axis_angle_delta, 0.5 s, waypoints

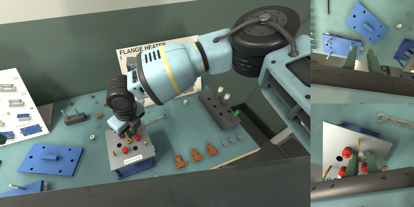R 388 47 138, 1 1 -100, 68 -73 0, 19. L 340 397 251, 0 0 -100, 22 -98 0, 26. Base. Head -7 50. Camera 120 -10 613, 63 -8 -77, -12 -99 0

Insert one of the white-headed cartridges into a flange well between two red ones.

right position: -0.1 -0.1 -0.3; rotation: -0.63 0.77 0.12 0.4; gripper: 0.0
left position: 0.1 0.0 0.0
base: 0.0 0.0 0.0
